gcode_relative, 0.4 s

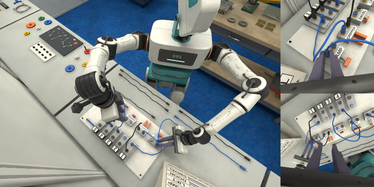R 544 -205 1207, -9 20 -98, -90 -44 0, 28. L 570 -12 923, 12 -63 -76, -98 -19 0, 14. Base. Camera 737 -93 1767, -48 -9 -87, -19 98 0

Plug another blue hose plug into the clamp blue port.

T2 G91 G1 X0.0 Y-0.1 Z-4.6 A0.0 B0.0 C0.0 S0.5
